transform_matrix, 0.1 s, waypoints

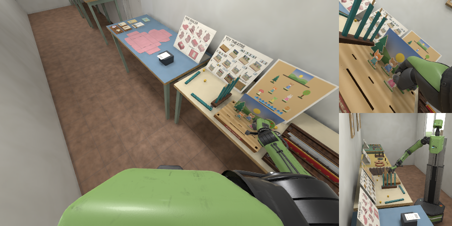R 431 -533 879, 21 -20 -96, 85 -45 28, 0, tips 21 60 115, 21 73 127, 4 65 128, -9 33 67. Base. Camera 117 2 1557, 51 2 -86, 3 -100 0
matrix: 0.488 0.847 0.212 0.431 0.870 -0.450 -0.202 -0.533 -0.076 0.283 -0.956 0.879; gripper: 0.000; thumb: 0.021 0.060 0.115; index: 0.021 0.073 0.127; middle: 0.004 0.065 0.128; ring: -0.009 0.033 0.067
base: 0.000 0.000 0.000

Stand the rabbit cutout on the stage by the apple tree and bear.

matrix: 0.489 0.846 0.214 0.430 0.869 -0.451 -0.202 -0.533 -0.074 0.285 -0.956 0.877; thumb: 0.017 0.048 0.121; index: 0.021 0.076 0.127; middle: 0.004 0.073 0.128
base: 0.000 0.000 0.001
